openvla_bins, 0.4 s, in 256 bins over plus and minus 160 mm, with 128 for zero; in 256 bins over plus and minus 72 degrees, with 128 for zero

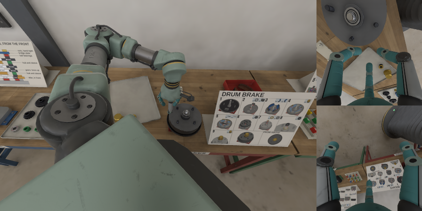R 523 248 90, 0 59 81, -67 -60 44, 142, tips 0 -82 147, 71 41 147, -71 41 147. L 54 4 624, 0 59 81, -2 81 -59, 42, tips 0 29 147, 25 -14 147, -26 -15 147. Base. Head 48 54. Camera 679, 0 -59 -81

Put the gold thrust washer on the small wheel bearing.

128 128 128 128 128 128 255 128 128 128 128 128 128 128 128 128 76 126 137 128 128 128 76 128 128 128 128 128 128 128 128 128 128 128 128 128 128
